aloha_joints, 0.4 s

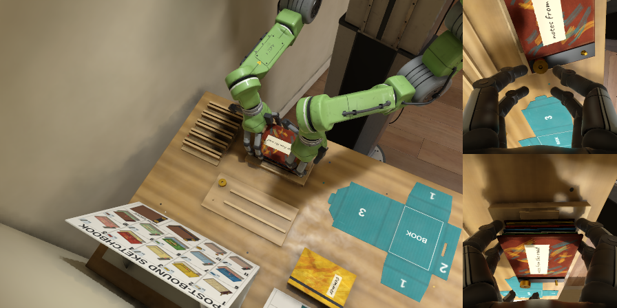R joints -8 -33 50 76 156 115 -42, 362 -97 41, -5 24 -97, -98 -22 0, 104, tips 19 -60 147, 18 60 147, -18 63 146, -18 -62 147. L joints -26 -18 31 95 127 138 147, 371 58 89, 0 0 -100, -99 11 0, 34, tips 19 25 147, 18 -25 147, -18 -25 146, -18 25 147. Torso joints 839. Base. Camera 779 252 1014, -28 -36 -89, -66 75 -9
[-0.445, -0.314, 0.540, 1.657, 2.224, 2.413, 2.563, 0.27, 0.019, 0.025, 0.147, 0.018, -0.025, 0.147, -0.018, -0.025, 0.146, -0.018, 0.025, 0.147, -0.141, -0.582, 0.870, 1.333, 2.718, 2.008, -0.730, 0.82, 0.019, -0.060, 0.147, 0.018, 0.060, 0.147, -0.018, 0.063, 0.146, -0.018, -0.062, 0.147, 0.839, 0.000, 0.000, 0.000]

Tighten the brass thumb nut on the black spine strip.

[-0.441, -0.301, 0.492, 1.655, 2.274, 2.343, 2.608, 0.27, 0.019, 0.025, 0.147, 0.018, -0.025, 0.147, -0.018, -0.025, 0.146, -0.018, 0.025, 0.147, -0.141, -0.582, 0.871, 1.333, 2.718, 2.009, -0.731, 0.83, 0.019, -0.060, 0.147, 0.018, 0.060, 0.147, -0.018, 0.060, 0.147, -0.018, -0.060, 0.147, 0.839, 0.000, 0.000, 0.000]
